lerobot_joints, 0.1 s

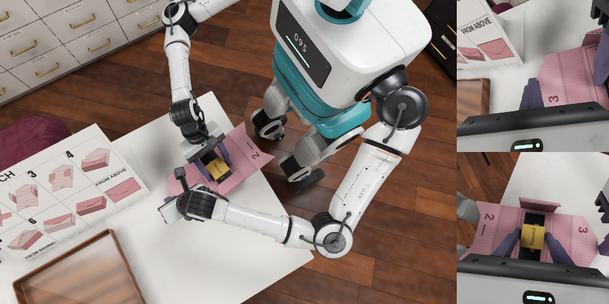R joints 66 17 -79 90 -99 69 -32, 427 80 858, -8 46 -89, 99 16 0, 71. L joints 60 33 -64 84 -115 65 -41, 607 99 873, 36 -37 -86, -93 -15 -32, 0. Torso joints 375. Base. Camera 482 313 1793, -11 -27 -95, -88 48 -3
{"right_j1.pos": 65.7, "right_j2.pos": 16.9, "right_j3.pos": -78.9, "right_j4.pos": 89.8, "right_j5.pos": -99.2, "right_j6.pos": 69.5, "right_j7.pos": -31.6, "right_grip.pos": 56, "left_j1.pos": 60.3, "left_j2.pos": 32.5, "left_j3.pos": -63.8, "left_j4.pos": 84.2, "left_j5.pos": -114.6, "left_j6.pos": 64.8, "left_j7.pos": -40.8, "left_grip.pos": 0, "t1.pos": 374.7, "forward.pos": 0.0, "left.pos": 0.0, "turn_left.pos": 0.0}

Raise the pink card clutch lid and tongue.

{"right_j1.pos": 65.3, "right_j2.pos": 16.8, "right_j3.pos": -79.3, "right_j4.pos": 89.3, "right_j5.pos": -99.6, "right_j6.pos": 69.2, "right_j7.pos": -31.7, "right_grip.pos": 56, "left_j1.pos": 60.3, "left_j2.pos": 32.5, "left_j3.pos": -63.8, "left_j4.pos": 84.1, "left_j5.pos": -113.8, "left_j6.pos": 65.3, "left_j7.pos": -41.1, "left_grip.pos": 0, "t1.pos": 374.2, "forward.pos": 0.0, "left.pos": 0.0, "turn_left.pos": 0.0}
